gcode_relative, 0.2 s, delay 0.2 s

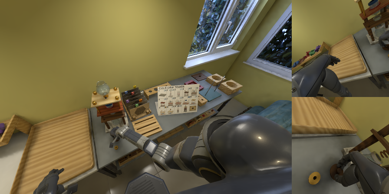R 509 47 29, -1 0 -100, 84 54 0, 22, tips 15 28 125, 24 64 126, 6 65 125, -10 40 66, -21 39 60. L 297 295 255, 12 3 -99, -95 -28 -13, 96, tips 15 12 123, 21 -106 124, 4 -106 125, -13 -107 122, -28 -104 102. Base. Head -26 46. Camera 105 -35 860, 63 -30 -72, -44 -90 0

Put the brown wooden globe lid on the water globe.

T1 G91 G1 X0.0 Y0.0 Z0.0 A0.0 B0.0 C0.0 S0.0
T1 M100 (thumb) 0.0 2.3 -0.1
T1 M100 (index) 0.1 0.4 0.3
T1 M100 (middle) 0.0 -3.4 0.2
